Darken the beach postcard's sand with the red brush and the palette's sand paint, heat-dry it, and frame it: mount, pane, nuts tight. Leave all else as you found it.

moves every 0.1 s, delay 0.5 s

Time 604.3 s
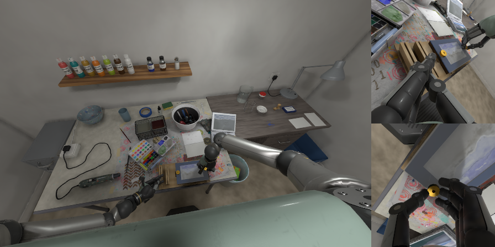C552 R535711326499600500423500564018t500483645i523519645m500518647r477510645e598614294 L465705304559546566580457459000t500478642i523497654m500466658r477491655e380611241 E491552

Lr502489502
Lr502488502
Lr502489502
Rt500508497m500492498 Lr502489502
Rt500503499m500497499 Lr502489502
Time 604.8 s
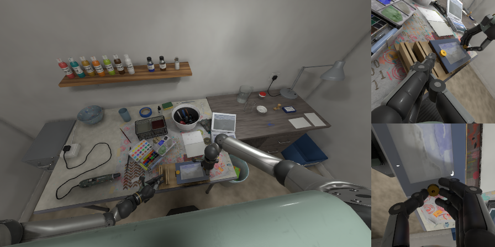C551 R535712325500600500507500600017t500482645i523519645m500518647r477510645e596620287 L465705304559546566580457459000t500478642i523497654m500466658r477490656e380611241 E491552

Rt500499500m500501500 Lr502490502
Ri500501500r500501500 Lr502489502
Rt500499500i500502500m500501500r500502500 Lr502489502
Rm500502500 Lr502488502
Rt500498500i500504500m500504500r500504500 Lr502489502
Rt500493500i500508501m500508500r500510501 Lr502488502
Rt500490500i500508501r500512501 Lr502488502
Rt500490500m500506500r500511501 Lr502488502
Rt500492500i500502501 Lr502489501
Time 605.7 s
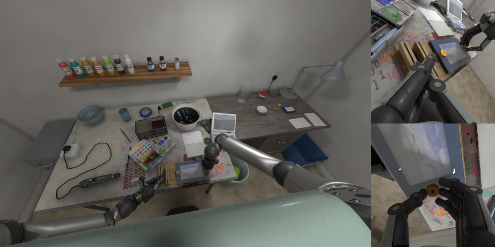C552 R535711326500600500509500600021t500480645i523520645m500519647r477511645e595620286 L465705304559546566580457459000t500478642i523497654m500466658r477491656e380611241 E491552

Ri500500501m500503500r500503501 Lr502489501
R500500499500497500500t500499500m500501501r500502501 Lr502489501
R500500499500478500500r500501500 Lr502489501
R499500499501458500500t500506499i500497500m500497500r500498500 Lr502489501
R499500499500448500500t500511498i500495499m500495499r500495499 Lr502489501
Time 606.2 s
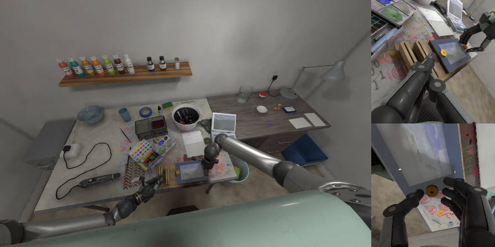C552 R535712326500600500509500600038t500471645i523529646m500526646r477524646e595620286 L465705304559546566580457459000t500478642i523497654m500466658r477490656e381611241 E491552

R500500500500446500500t500513497i500494499m500494499r500494499 Lr502488501
R500500500500446500500i500495499 Lr502488501
R501499499500447500500t500495502i500502501m500504501r500505501 Lr502488501
R500499499500447500500t500491503m500506501r500506501e502487516 Lr502488500
R500499499500447500500r500505501 Lr502487500
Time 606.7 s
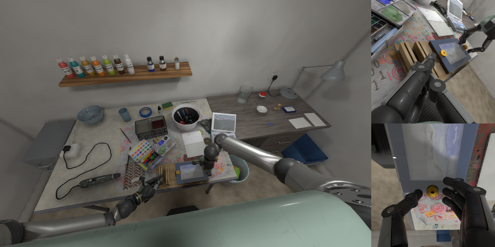C552 R535712326500600500468500595036t500471644i523527647m500525647r477525646e596619288 L465705304559546566580457459000t500478642i523497654m500466658r477491656e381611241 E491552

R500500499500448500500t500496500i500502500 Lr502487500
R500500499500447500500t500499500m500501500 Lr502487500
R500500499501446500500 Lr502485500
R500500499501446500500 Lr502483500
R501500499500447500500m500499500 Lr502482500
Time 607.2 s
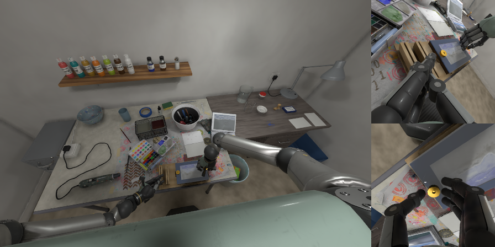C552 R535711326500600500403500523033t500474645i523525647m500525646r477525646e598612296 L465705304559546566580457459000t500478642i523497654m500466658r477491656e380611240 E491552

R501500499500447500500e496487514 Lr502481500
R500500500501448500500 Lr502480500
R500500500501447500500 Lr502482500
R499500499501447500500 Lr502481500
R496500499500446501500m500501500 Lr502482500
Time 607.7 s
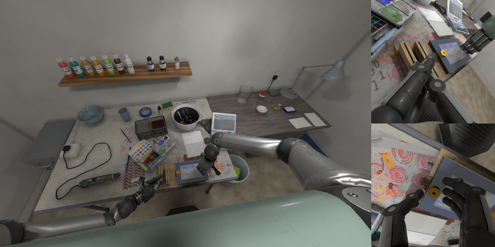C552 R535711326499600500436499424037t500472645i523527646m500526647r477526647e598605304 L465705304559546566580457459000t500478642i523497654m500466658r477490656e380611241 E491552

R496500498500446500500t500502499i500499500 Lr502484499
R496500498501445500500 Lr502485499
R495500497500446501500e490487513 Lr502487499
R493500495499446501500e488487514 Lr502488499
R499500499500446500500 Lr502490499
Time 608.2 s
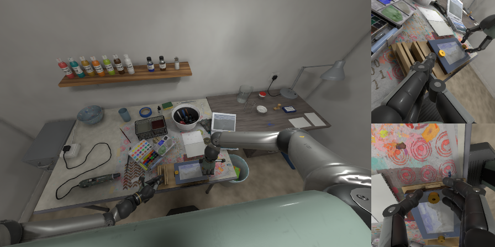C552 R535711327500600500528500404037t500471645i523527646m500525646r477525646e596598310 L464705303559547566580457459000t500478642i523497654m500466658r477483657e380611240 E491552

R499500499500446500500t500500501 Lr502492500
R500500497500447500500t500500501 Lr502492501
R500500496500446500500 Lr502492502
R500500496500446500500 Lr502493503
R500500498500450500500 Lr502494503
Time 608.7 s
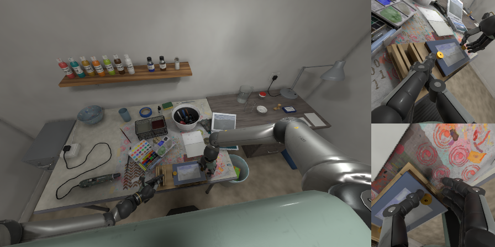C552 R535711327500600500596500472036t500473644i523526646m500526646r477526647e592591317 L465705303559547566580457459000t500478642i523497654m500466658r477483654e380611241 E491552

R501500499500469500500 Lr502495502
R502500498500489500500 Lr502495502
Lr502495502
Rt500502500i500499500m500499500r500498500 Lr502495502
Rt500506500i500495500m500495500r500495500 Lr502496501
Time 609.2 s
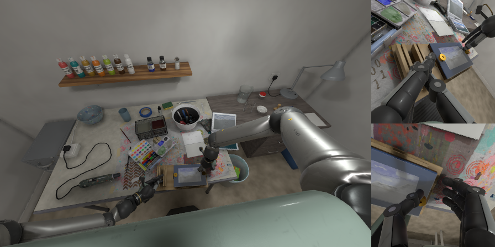C552 R534711327500600500577500564036t500472645i523526646m500526646r477526647e586585322 L465705303559547566580457459000t500478642i523497654m500466658r477483655e380611240 E491552

Rt500509500i500492500m500492500r500491500 Lr502495501
Rt500501500i500494500m500490500r500495500 Lr502498500
Rt500498500i500495500m500495500r500495500 Lr502499500
Ri500495500m500496500r500496500 Lr502500500
Rt500505499i500499500m500501500r500498500 Lr502503500
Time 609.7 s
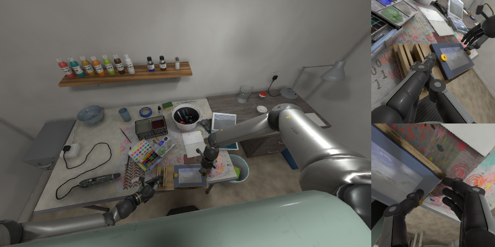C552 R535711327499600500570500572033t500474645i523525646m500525646r477524647e586584322 L465705303559547566581457459000t500478642i523497654m500466658r477484657e380611240 E491552

Rt500508498i500499499m500500499r500498499 Lr502504500
Rt500509498i500498499m500499499 Lr502503500
R500500499500500500500t500507498 Lr502501500
R500500499500503500500t500503499i500498499 Lr502502500
R500500499500522500500t500502499 Lr502503499
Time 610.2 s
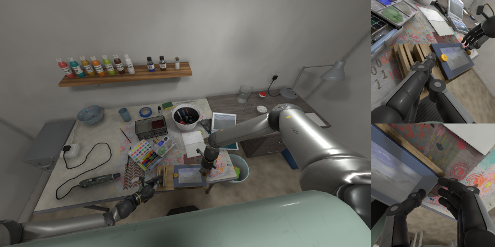C552 R535711326500600500570500572022t500477645i523518647m500517646r477516647e586584322 L464705303558547566581458459000t500478642i523497654m500466658r477485657e380611240 E491552

R500499499500542500500t500503499i500497499m500499500r500499499 Lr502503499
R500499499500551500500t500505499i500496499m500497499r500497499 Lr502503499
R501500499500553500500t500506498i500496499m500496499r500496499 Lr502506499
R501500499500554500500t500496502i500500501m500500501r500501501 Lr502507498
R501499500500553500500t500497502e506511491 Lr502508498
